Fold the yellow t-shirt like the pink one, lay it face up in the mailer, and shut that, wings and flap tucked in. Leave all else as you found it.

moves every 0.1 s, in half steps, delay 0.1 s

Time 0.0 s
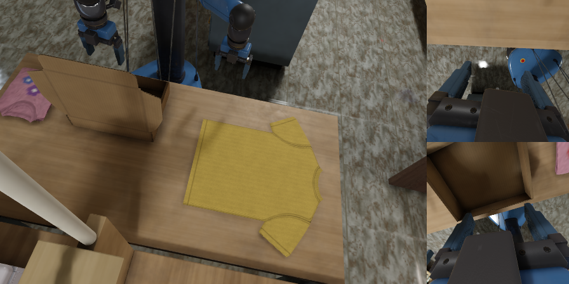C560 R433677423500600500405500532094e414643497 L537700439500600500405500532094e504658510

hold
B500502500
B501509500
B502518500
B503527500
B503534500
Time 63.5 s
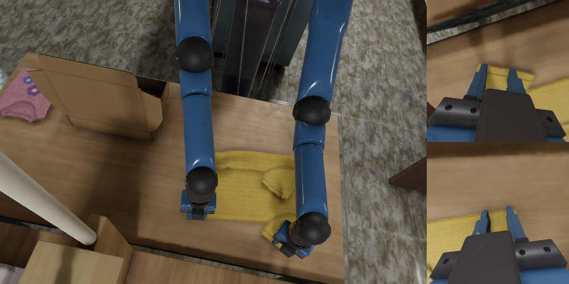C560 R510724311499600491400499503032e503638391 L575724290500600500420500560039e586660369

L500504500
R500502503 L500504500
hold
hold
hold
R500502497497500502500 L500504500
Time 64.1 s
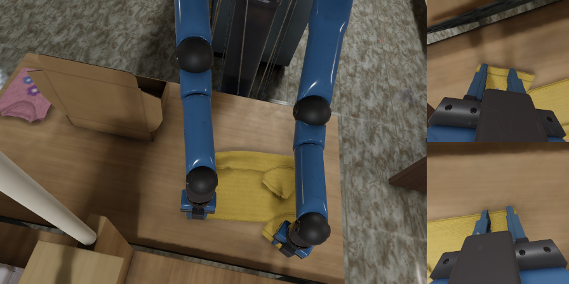C560 R510724312499600491400499503032e503638392 L575725290500600500420500560039e586660369

R500502497494500502500
Re503454488 Le500502503
Re503456483 L500506500e501516504
Re503466483 Le500528507
Re501468484 Le500528507
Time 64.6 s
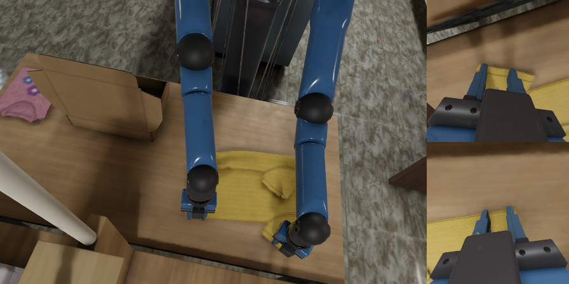C560 R510724311498599488400499503032e503636392 L575725290500600500420500560039e586657369

Re501468484 Le499526506
Re501468484 Le499526506
Re501468484 Le499526506
Re501468484 Le499526506
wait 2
Re500484497
R500502500498500501500
R500502497
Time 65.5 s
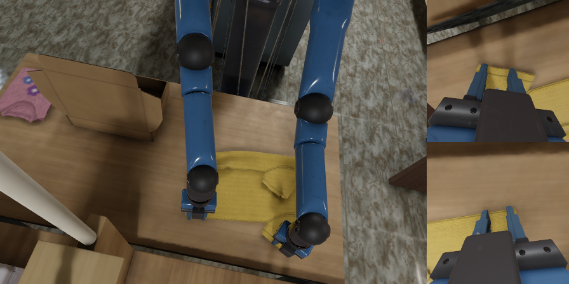C560 R510724311498599488400499503032e504632390 L575725290500600500420500560039e586657369

R500502497498500501500
hold
R500502497498500501500
hold
hold
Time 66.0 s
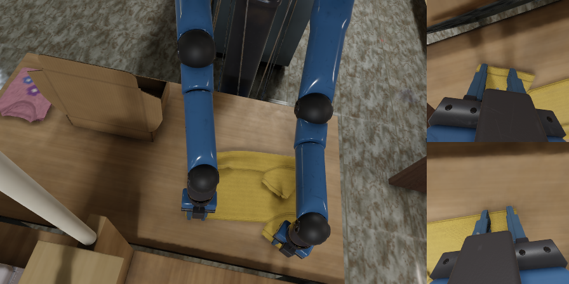C560 R510724311497599486400498503032e504631390 L575725290500600500420500560039e586657369

R499494496
R499486491
R500482490499502498500
R500484493
hold
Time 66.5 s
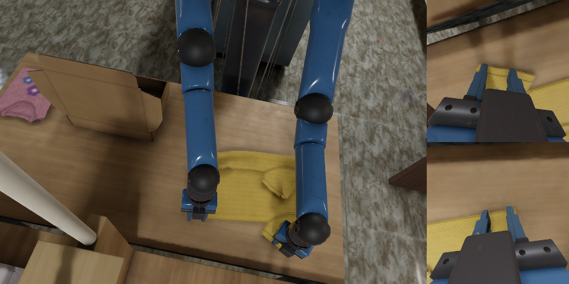C560 R510722310498599486400498504032e504629390 L575725290500600500420500560039e586657369

R500496497
hold
hold
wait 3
R499502498
hold
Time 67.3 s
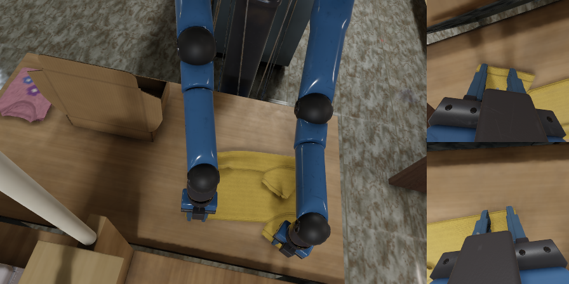C560 R510720309498599486400498504032e504629389 L575725290500600500420500560039e586657369

hold
R502500499
hold
hold
R500502497
